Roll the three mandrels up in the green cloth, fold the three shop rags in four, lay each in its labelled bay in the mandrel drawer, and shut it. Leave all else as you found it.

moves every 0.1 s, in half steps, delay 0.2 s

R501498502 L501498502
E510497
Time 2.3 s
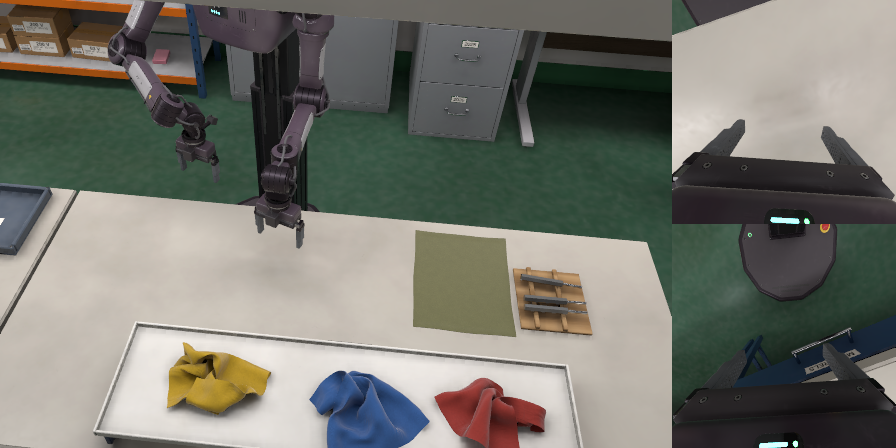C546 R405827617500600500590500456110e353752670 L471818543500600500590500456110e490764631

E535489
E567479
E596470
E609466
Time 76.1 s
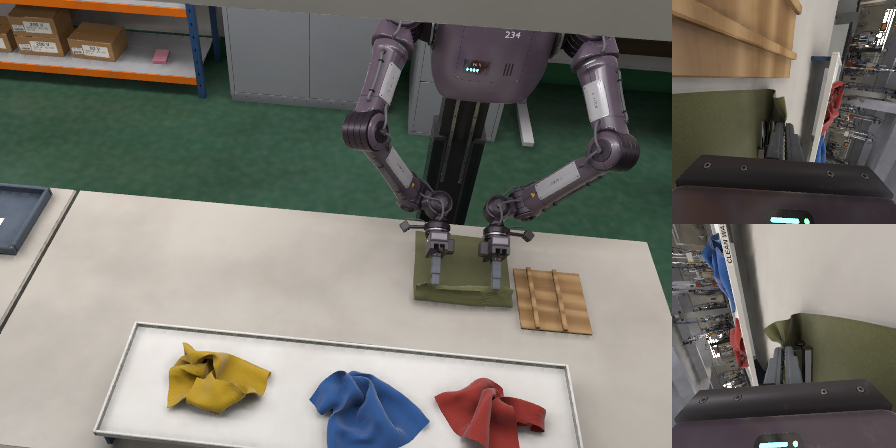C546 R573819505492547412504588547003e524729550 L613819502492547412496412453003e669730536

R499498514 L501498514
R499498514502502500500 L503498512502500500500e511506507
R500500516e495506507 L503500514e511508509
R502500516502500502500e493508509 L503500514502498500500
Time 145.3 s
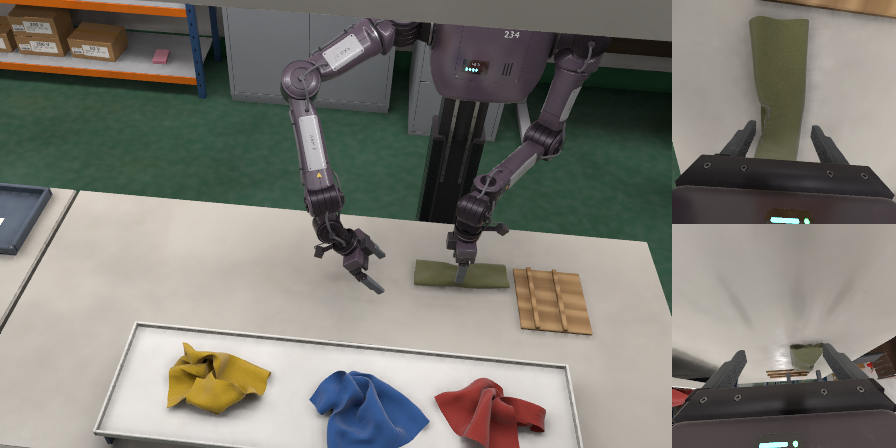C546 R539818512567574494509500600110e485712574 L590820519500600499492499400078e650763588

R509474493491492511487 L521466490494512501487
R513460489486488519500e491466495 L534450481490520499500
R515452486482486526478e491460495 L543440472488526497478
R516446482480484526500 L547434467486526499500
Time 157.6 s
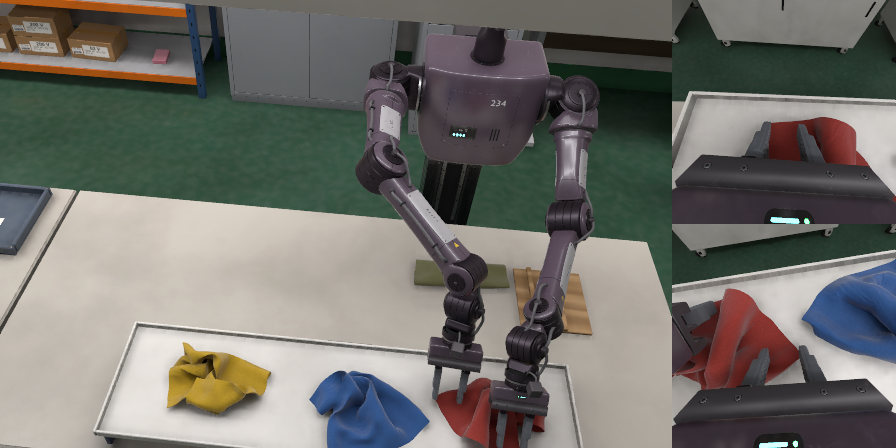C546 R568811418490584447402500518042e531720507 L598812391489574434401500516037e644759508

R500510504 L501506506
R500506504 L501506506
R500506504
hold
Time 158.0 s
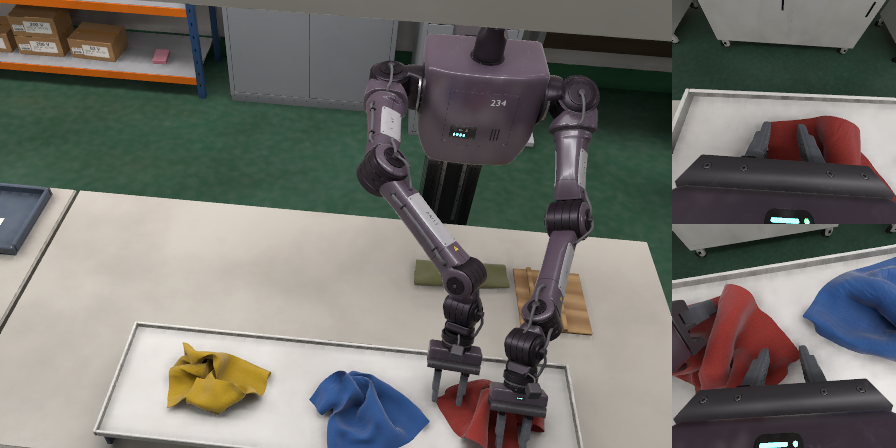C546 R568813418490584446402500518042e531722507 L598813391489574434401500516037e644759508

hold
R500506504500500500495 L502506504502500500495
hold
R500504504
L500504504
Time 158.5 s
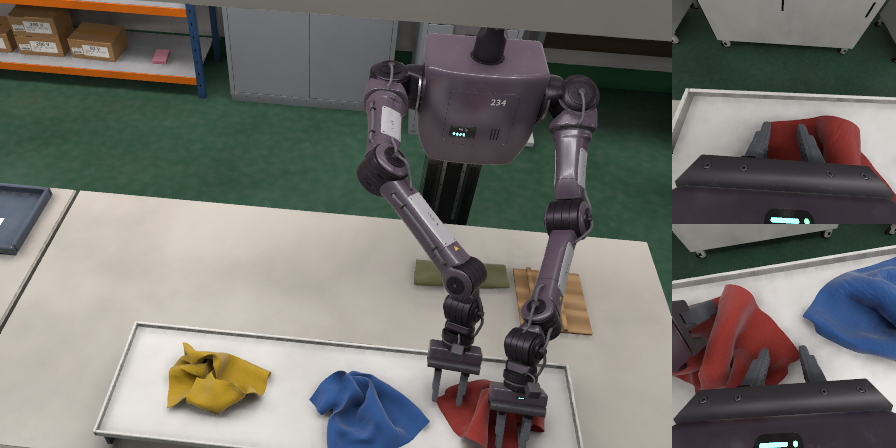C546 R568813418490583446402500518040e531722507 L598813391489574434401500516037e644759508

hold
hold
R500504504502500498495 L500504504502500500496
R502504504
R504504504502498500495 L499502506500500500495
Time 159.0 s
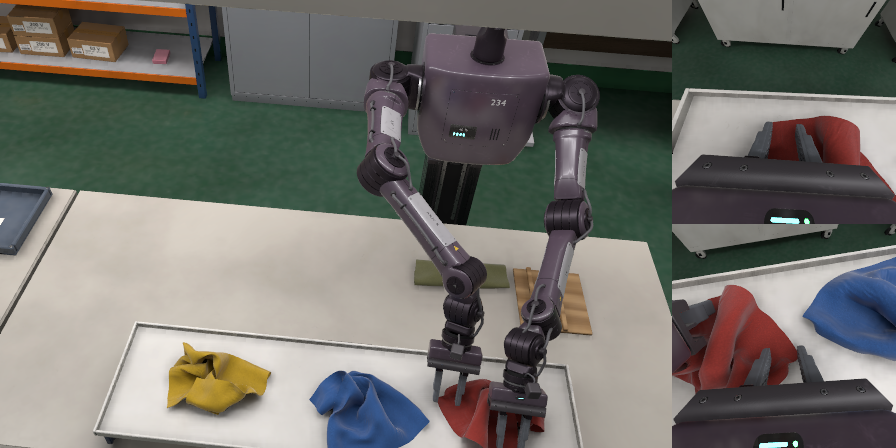C546 R568813418490583446402500518033e531722507 L598813391490574434401500516029e643759508

L497502506
R504504504500500500494 L498504504502500500496
R504504504 L498502504
R504504502502500500495 L498502504500502500496
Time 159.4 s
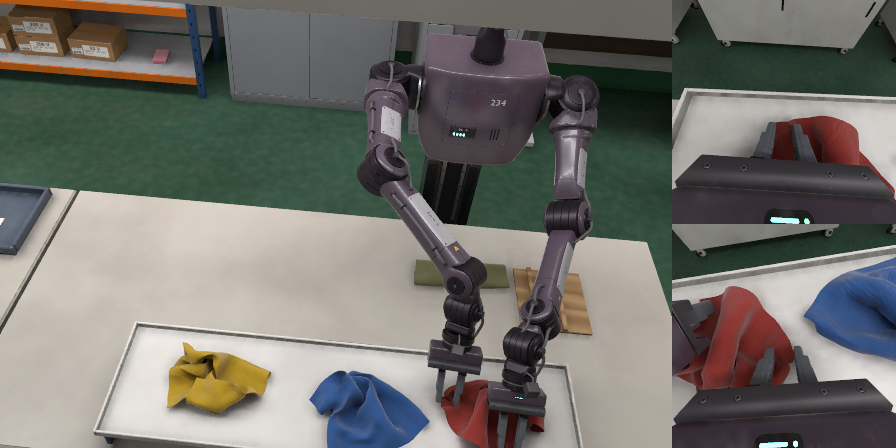C546 R569813418490584446402500518022e532722507 L597813391490574434401500516020e643759508

R506504501 L496504504
R506504503500500498495 L498504504500500500495
R504504504 L497504506
R502504504502500500496 L497504506502500500497
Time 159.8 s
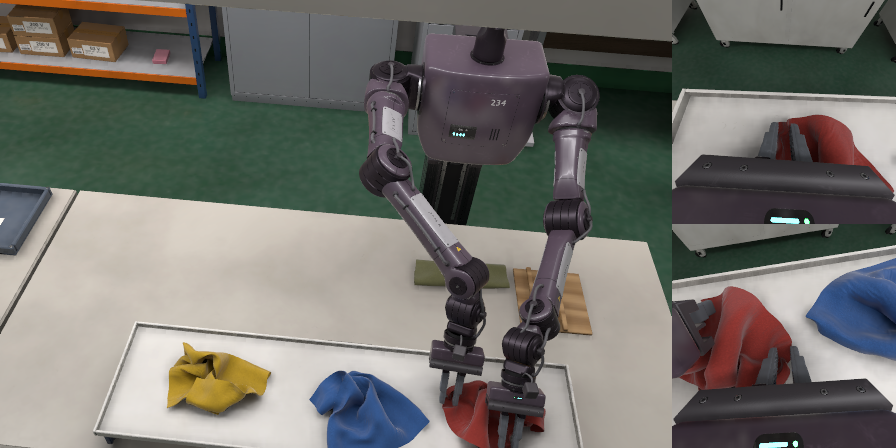C546 R570813418490584446402500518013e533722507 L596813391489574434401500516012e643759508

R504504504 L496504504
R506504503500500500494 L498502504502500500497
R506504503 L497502506
R504504504
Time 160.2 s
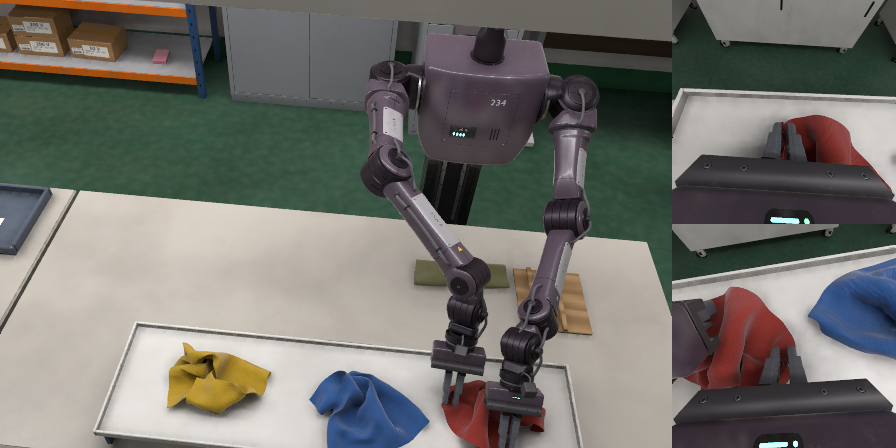C546 R571813418490583446402500518009e534722507 L596813392489574434401500516003e642759508

R504504504 L496504504
hold
hold
hold
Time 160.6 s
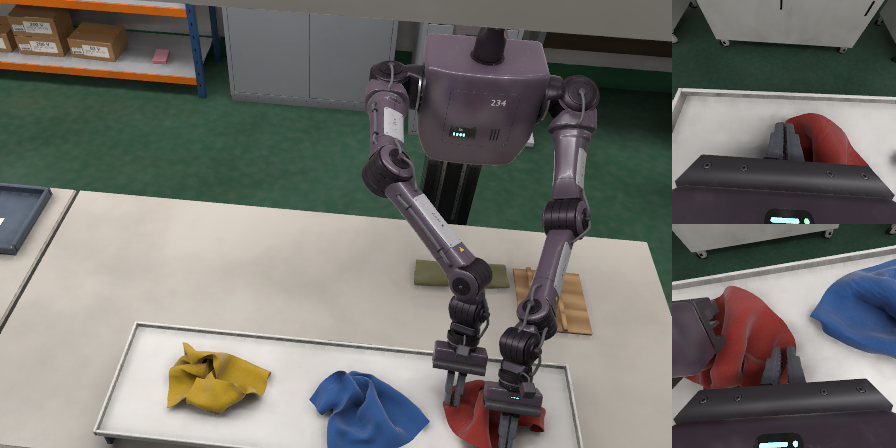C546 R571813418490583446402500518009e534723507 L595813392489574434401500516003e642758508

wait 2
L499502506e499484490
Le504474483
Le504470481
Le502468482
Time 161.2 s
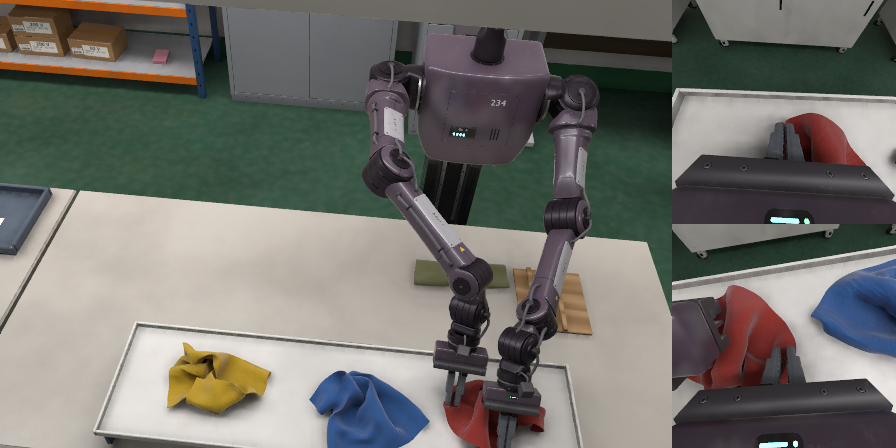C546 R571813418490583446402500518009e534723507 L594813392489574434401500516003e643756507

Le496466482
Le492466485
Le491466487
R502504504502498500500 Le487468487
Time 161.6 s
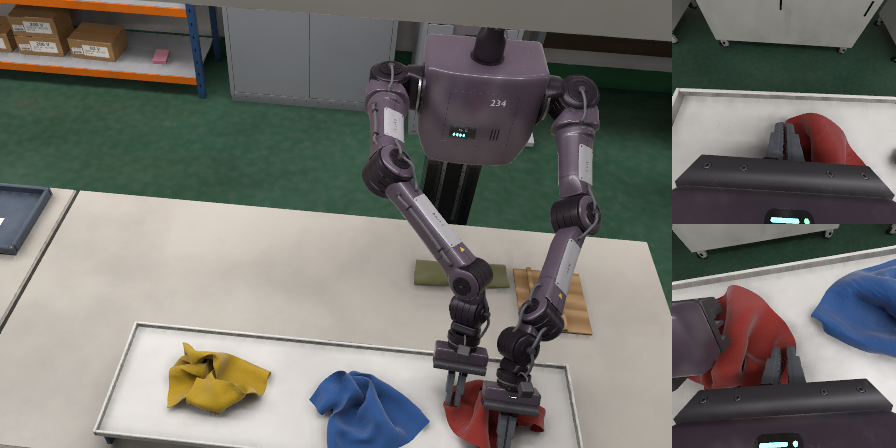C546 R571813418490583446402500518009e534723507 L594813392489574434401500516003e645751503

Le483468490
R500504504 Le481470492
Le479472492
Le477474494
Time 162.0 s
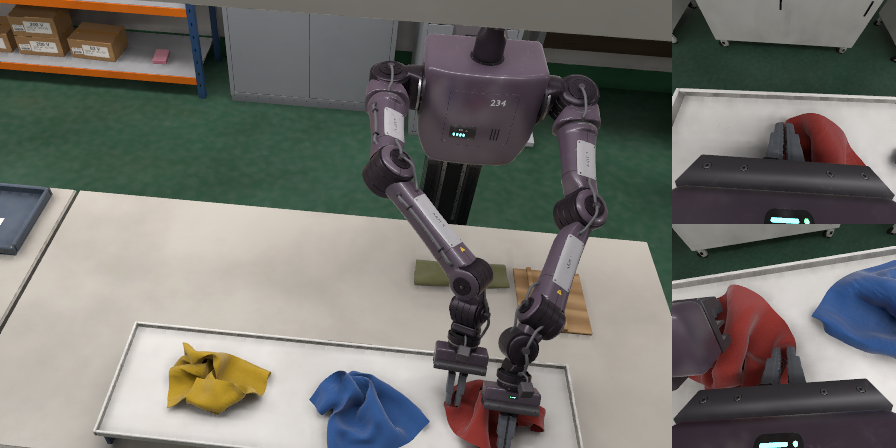C546 R571813417490584446402500517009e534723507 L594813392489574434401500516003e644745501

Le476476496
Le476478496
Re510502499 Le476480498
R498498504 L505494506
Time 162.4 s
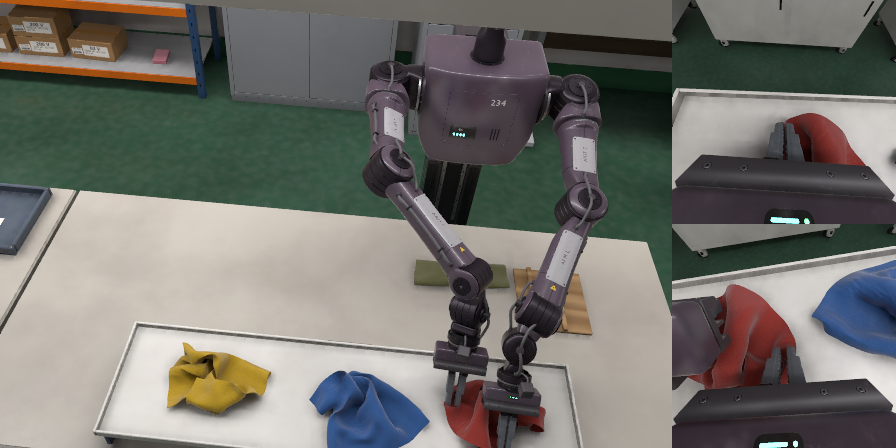C546 R571813418490584446402500517009e534723507 L594813392489574434401500516003e642739499

R498486504 L505482508
R496466504 L505462508
R497450506 L505442510
R495444507 L505432514e523464492
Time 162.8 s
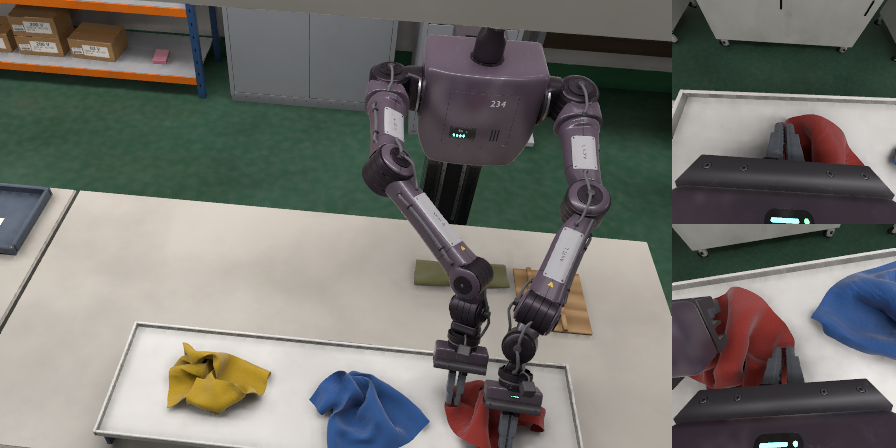C546 R571809418490584446401500517003e533719507 L595807392489575434401500516003e645735498

R493442507 L504434518
R493442507 L504438520
R493442507 L504440522
R493442509500496500500 L505442526500498500500
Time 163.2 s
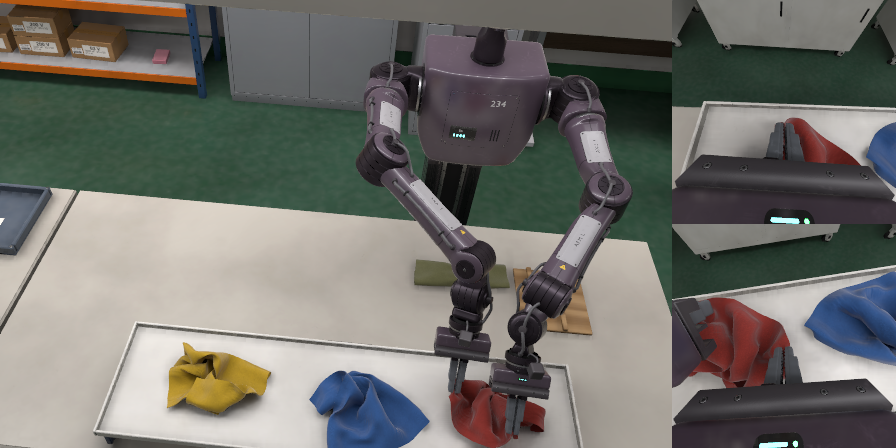C546 R570798418490584446401500517003e529712508 L596795395489575434401500516003e654728496

R493446511500490500500 L507446527502498500500
R491448513498488500500 L507448531502498500500
R491448515498486500500 L505448534502496500500
R491448515498484500500 L506450536502496500500
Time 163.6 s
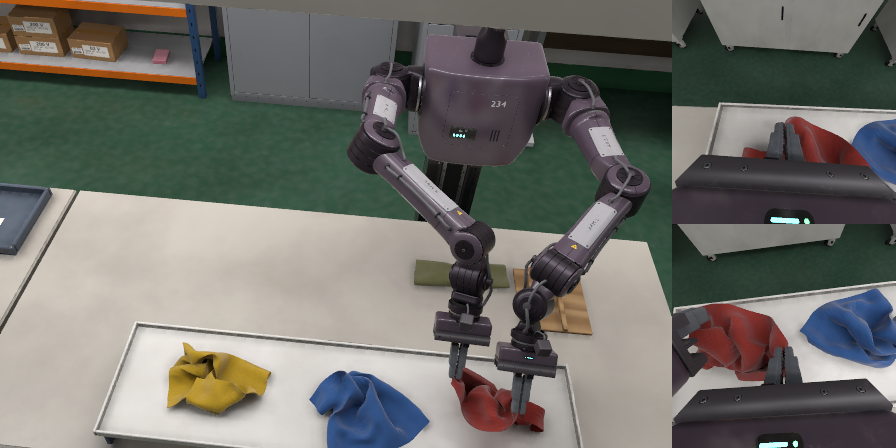C546 R568784421494583445400500510003e523705510 L598782401490575435401500514003e661722496

R489446515498484498500e469468515 L508448535
R490446517500486498500 L508448537502498500500
R490444517500486500500 L508448537502496500500
R490446519498484500500 L506450538502496500500e506472503
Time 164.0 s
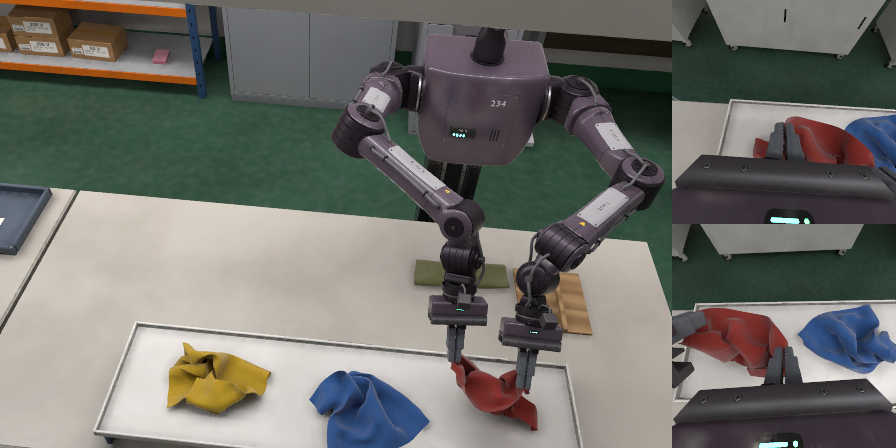C546 R566774423501583444400500500003e515697514 L599772408492576435401500513003e666717497

R490448519498484500500 L508450535502496500500e504468502
R490452523500486500500 L506450540
R492454525500486500500 L506454542502498500500
R495456531498486500500 L506458544e507472505
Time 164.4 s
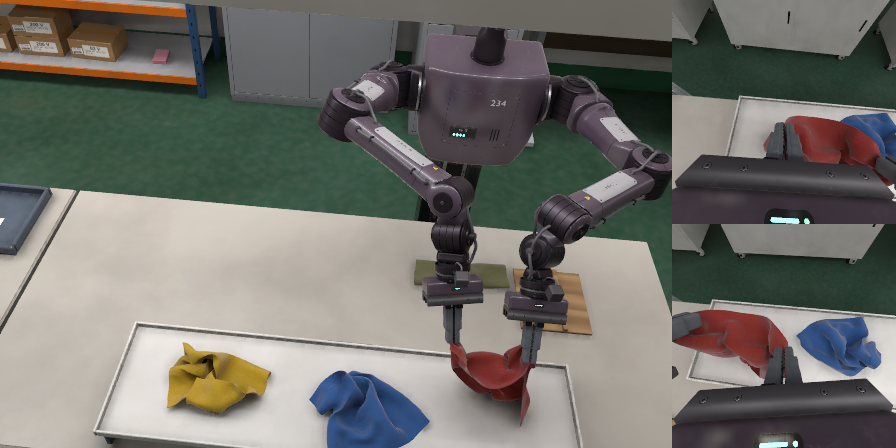C546 R564762428508582444401500487003e508692519 L601759417493576436400500510003e669711498

R496456537498486500500 L507460548e511458509
R496460541498486498500 L509462551e513450513
R500462542498486498500 L507466554e512448515
R500466544498486500500 L506470556e510448517
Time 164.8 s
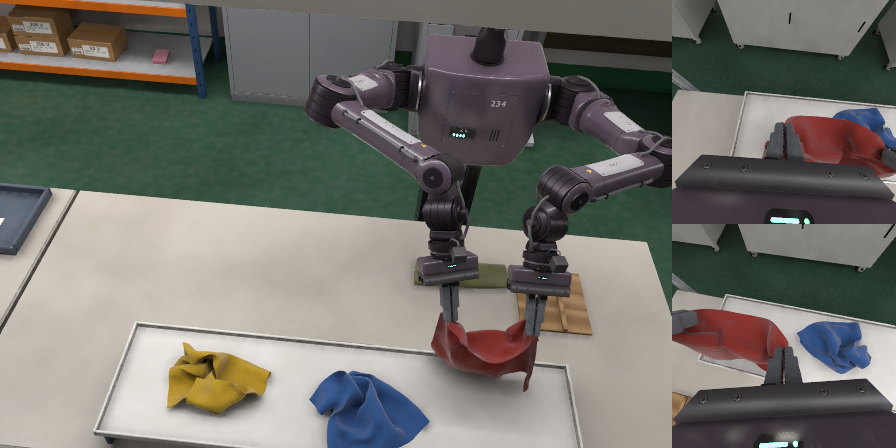C546 R563753434513581443403500477003e500688525 L602752425493576436400499510003e673702501

R502466544498486500500 L506468556e510446521
R501470546500486500500 L508468556e508446523
R499468548500486498500 L508468556e509446527
R499466548498486498500 L508468556e507446529
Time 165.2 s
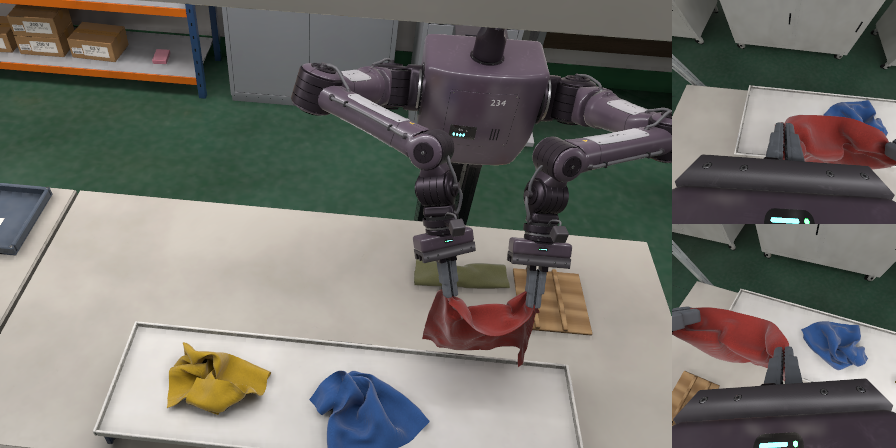C546 R563745445520580444406500466003e493686532 L603744439494576436400500509003e677690506

R501468548498486500500 L510470555e505448534
R503468548498486500500 L509470553e504448536
R503470548498486500500 L509470553e502448538
R500472542500488498500 L507474548e500454536
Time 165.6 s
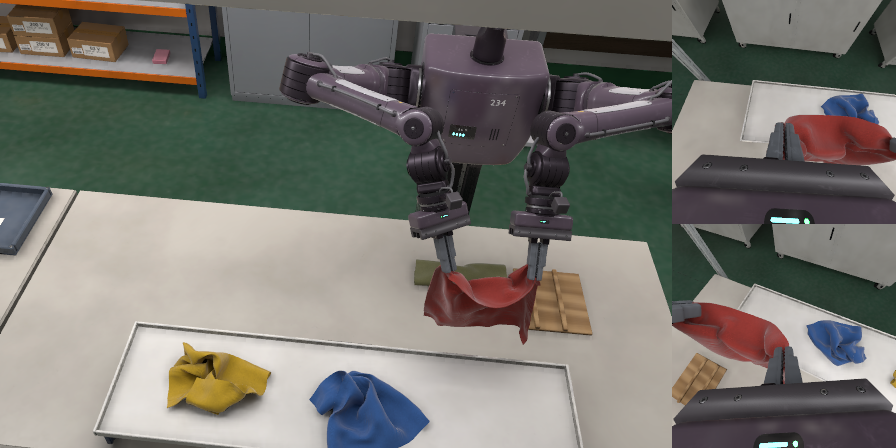C546 R563739454526579445410500457003e487685539 L605739449494576436400500509003e679678514

R499480532500490498500 L504482538e495464531
R500488518500494500500 L500490524e494478519
R501496508
hold
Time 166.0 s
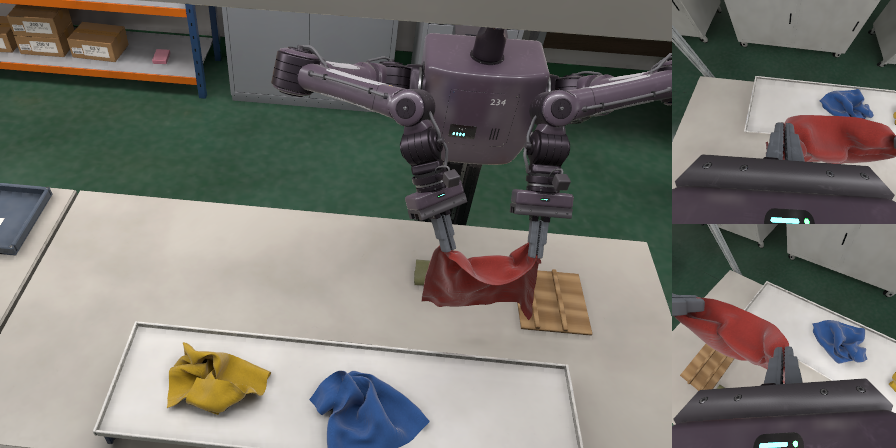C546 R563735461531579447413500450003e483685544 L605734457494576436400500510003e680669521

hold
R502498502
hold
hold
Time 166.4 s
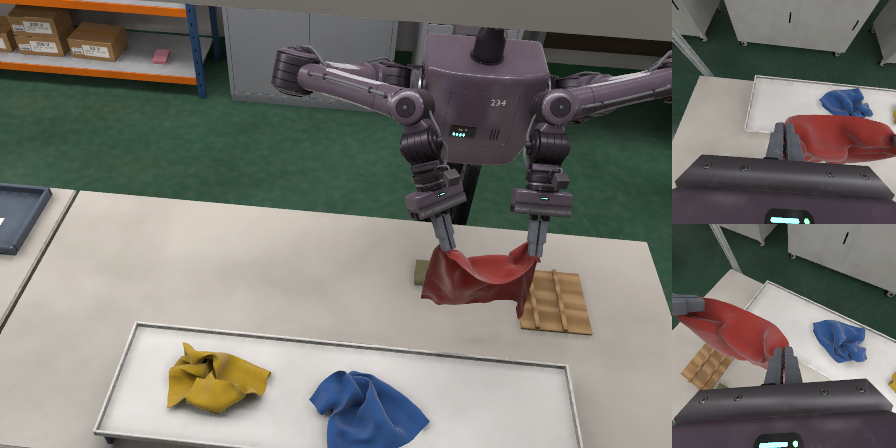C546 R563735461530579447413500450003e483685544 L606735457494577436400500510003e680669521

R502496504
L502498502
hold
hold
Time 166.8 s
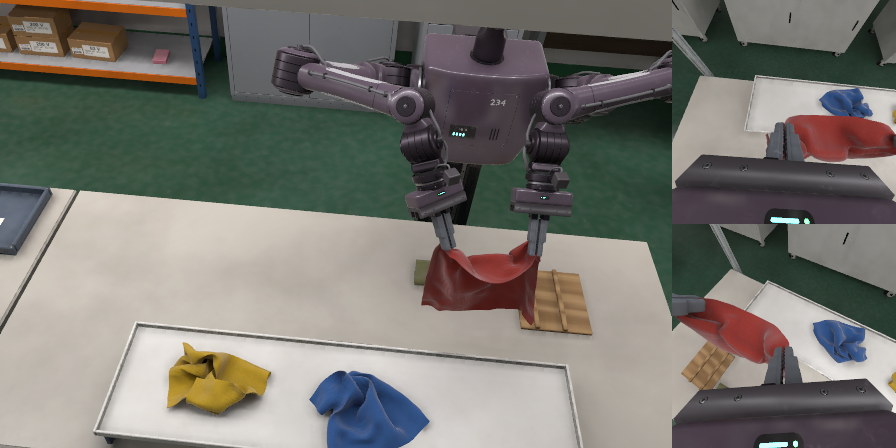C546 R563734461531579447413500450003e483685544 L606734457494577436400500510003e680669521

hold
hold
hold
hold
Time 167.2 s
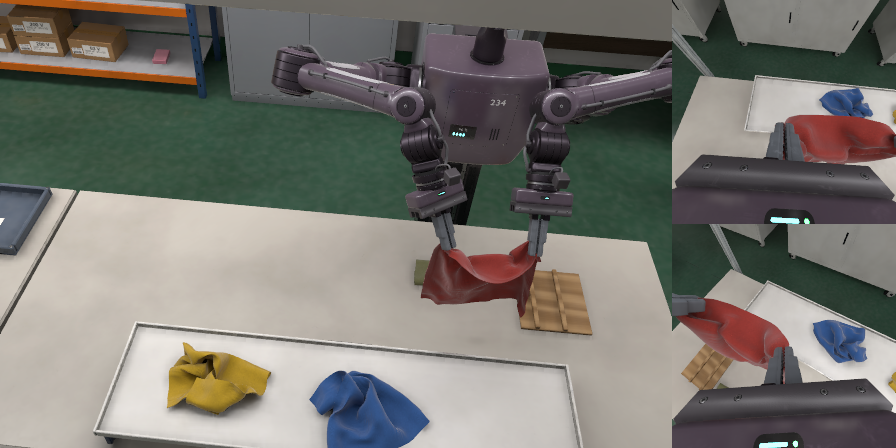C546 R563734461530579447413500450003e483685544 L606734457494577436400500510003e680669521

hold
hold
hold
hold
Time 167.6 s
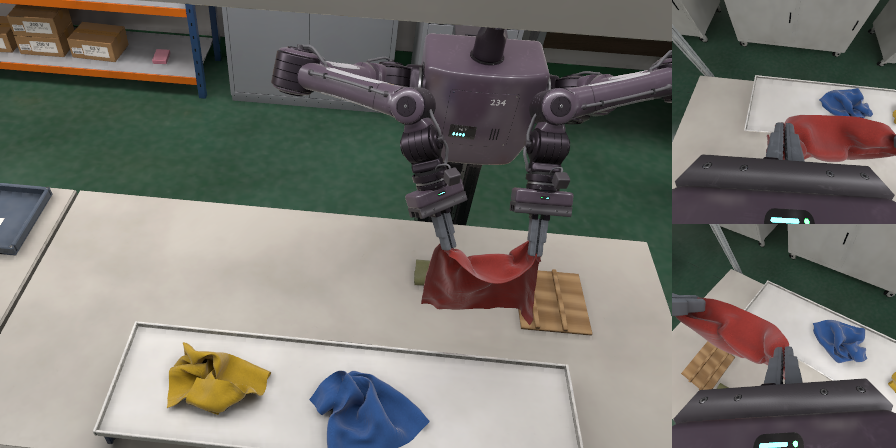C546 R563734461530579447413500450003e483685544 L606734457494577436400500510003e680669521

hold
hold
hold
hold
